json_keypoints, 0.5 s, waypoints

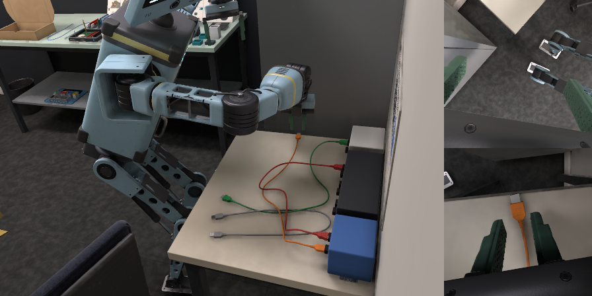R 547 -70 54, 2 14 -99, 99 -14 0, 29. L 309 95 323, 9 -31 -95, -97 -26 0, 110. Base. Camera 483 -1288 819, -14 81 -56, 99 9 -11
{"right": {"points": [545.1, -86.7, 173.1, 523.0, -66.3, 54.4, 571.3, -73.1, 54.3]}, "left": {"points": [298.6, 132.8, 436.0, 246.5, 78.1, 322.4, 372.0, 112.2, 322.8]}, "base": [0.0, 0.0, 0.000]}

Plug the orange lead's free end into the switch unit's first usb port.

{"right": {"points": [544.1, -80.9, 132.9, 522.9, -61.1, 13.9, 571.2, -68.5, 14.1]}, "left": {"points": [298.7, 133.0, 435.9, 246.6, 78.3, 322.3, 372.1, 112.4, 322.7]}, "base": [0.1, 0.0, 0.000]}
